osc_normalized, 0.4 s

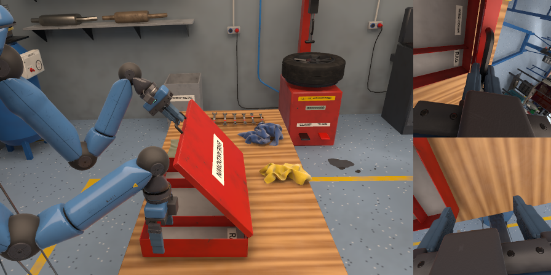R 527 47 229, 0 0 -100, 0 -100 0, 94. L 508 431 390, 66 5 -75, 75 6 66, 10. Base. Camera 737 -565 834, -12 88 -45, 99 11 -4

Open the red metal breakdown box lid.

[0.000, 0.000, 0.000, 0.000, 0.000, 0.000, -1.00, 0.361, 0.035, 0.210, 0.003, -0.098, -0.003, 0.84, 0.000, 0.000, 0.000]
